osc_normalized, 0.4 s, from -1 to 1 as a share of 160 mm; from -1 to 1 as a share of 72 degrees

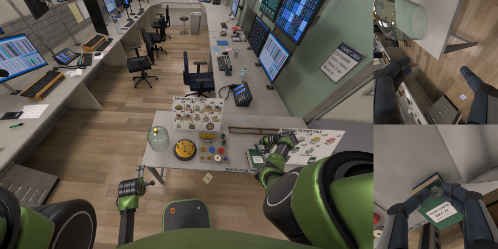R 450 -598 82, -3 -4 -100, -60 -80 5, 20, tips 0 -19 144, 12 18 147, -12 18 146. L 326 241 146, 70 7 -71, -71 -6 -70, 98, tips 0 58 145, 12 -57 146, -12 -57 147. Base. Camera 104 -9 959, 58 -5 -81, -9 -100 0

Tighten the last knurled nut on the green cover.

[-0.008, 0.002, 0.000, 0.001, -0.006, 0.631, 0.38, 0.000, -0.055, 0.006, 0.000, 0.050, 0.001, 0.000, 0.049, 0.001, 0.000, 0.000, 0.000, 0.000, 0.000, 0.000, -0.56, 0.000, 0.000, 0.000, 0.000, 0.000, 0.000, 0.000, 0.000, 0.000, 0.000, 0.000, 0.000]
